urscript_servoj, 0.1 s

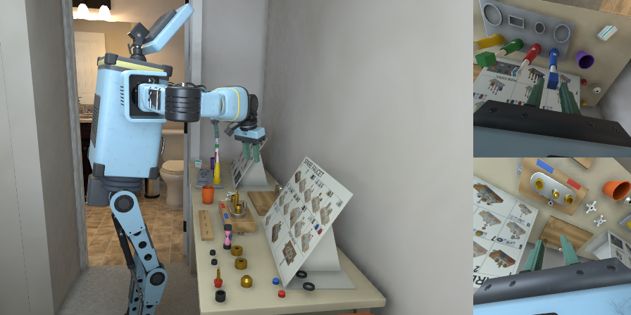R joints 98 93 -91 126 -94 74 -166, 345 -424 1046, 24 9 -97, -34 94 0, 33. L joints 96 45 -91 105 82 -80 38, 476 198 1031, 16 -7 -98, 39 92 0, 31. Torso joints 514. Base. Camera -262 -1452 1317, 45 86 -22, 89 -46 4
servoj([1.7033, 1.6211, -1.5898, 2.2014, -1.6487, 1.2888, -2.9028]) # right
rq_move(178) # right
servoj([1.6827, 0.7795, -1.5884, 1.8372, 1.4258, -1.3985, 0.6719]) # left
rq_move(183) # left
set_torso([0.514])
set_base([0.000, 0.000, 0.0000])

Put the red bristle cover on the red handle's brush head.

servoj([1.7011, 1.6191, -1.5921, 2.1991, -1.6496, 1.2874, -2.9029]) # right
servoj([1.7234, 0.7755, -1.5676, 1.8323, 1.4709, -1.4397, 0.6655]) # left
set_base([0.000, 0.000, 0.0001])
